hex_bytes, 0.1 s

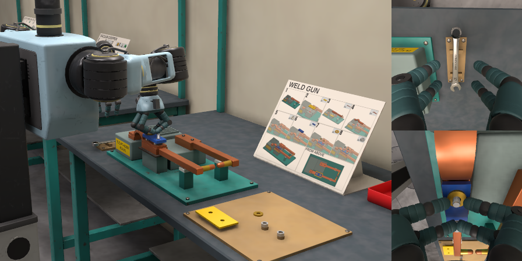R -134 504 1694, 9 99 -14, 84 0 54, 15, tips 19 -15 109, 19 16 109, -19 6 108, -19 -7 108. L -319 481 1945, 1 100 4, -54 -3 84, 49, tips 19 33 131, 19 -32 131, -19 -32 131, -19 33 131. Base. Camera 611, 0 27 96, 100 -1 0

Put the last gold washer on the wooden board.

7F98007DB800800800FFF80080E7FE8007F28008008008008008008008008008008008008008EC800800800800800800800800800800800800800800800
